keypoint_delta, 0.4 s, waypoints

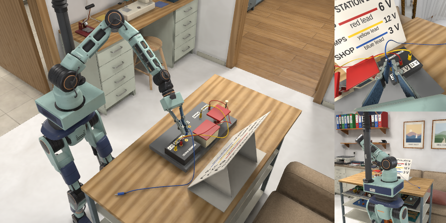R 91 1073 1077, 41 64 -66, -85 -1 -53, 11. Base. Camera 1201, 0 66 75, 100 -1 0

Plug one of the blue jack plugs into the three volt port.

R501515501491500494510500506 B500500500
